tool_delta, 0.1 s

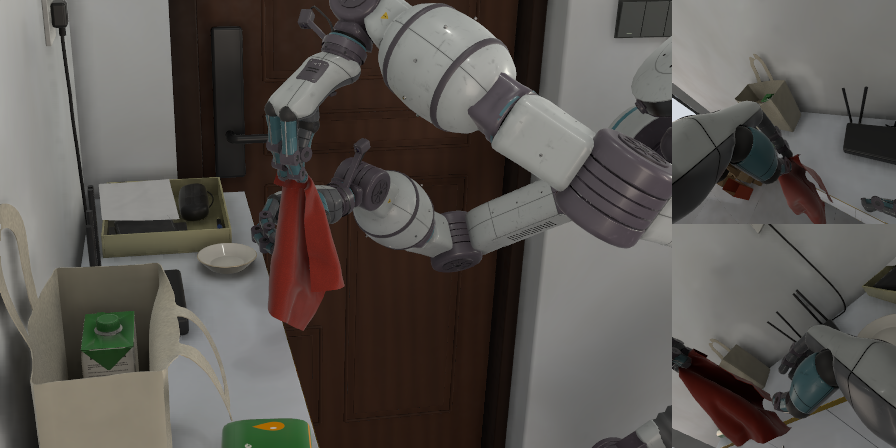R -65 601 1423, -2 17 -98, -100 0 2, 34, tips 21 31 153, 30 85 154, 6 86 155. L -58 435 1289, -8 99 6, 56 0 83, 0, tips 20 -48 152, 29 -64 155, 4 -58 153. Camera 1679, 1 37 93, 100 -1 0

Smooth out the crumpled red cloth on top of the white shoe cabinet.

R499501511497508501500t500500500i500500500m500500500 L500500500t505469486i499523489m502508495
